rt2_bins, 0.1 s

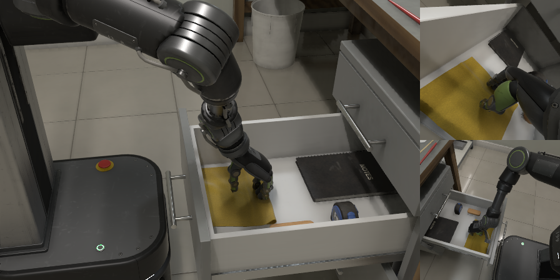R 402 -91 22, -21 -1 -98, 98 5 -21, 38, tips 16 23 114, 24 76 114, 6 78 114, -11 78 112, -28 79 98. Camera 210 -893 752, 11 80 -59, 99 -14 -1

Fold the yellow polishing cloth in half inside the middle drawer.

0 131 128 127 128 120 127 119 128 127 128 128 128 128 128 128 128 128 128 128 128 129 128
